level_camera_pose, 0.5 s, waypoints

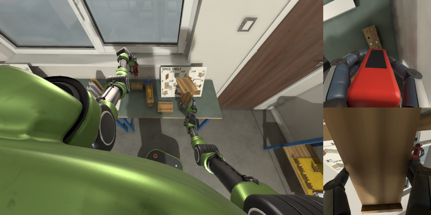R 219 824 527, -33 -2 94, -94 0 -33, 116, tips 0 -68 146, 12 65 147, -12 65 147. L -250 737 777, 0 100 0, 40 0 92, 35, tips 0 25 144, 12 -27 146, -12 -26 146. Base. Camera 955, 0 88 47, 100 0 0
R555706382467498594406500467116t500500500i500500500m500500500 L438684444500600500540500592035t500500500i500500500m500500500 B500500500

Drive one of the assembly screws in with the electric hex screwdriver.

R555706381467498594406500467102t500540504i500457501m500457501 L437685444500600500540500592020t500463480i500532487m500532486
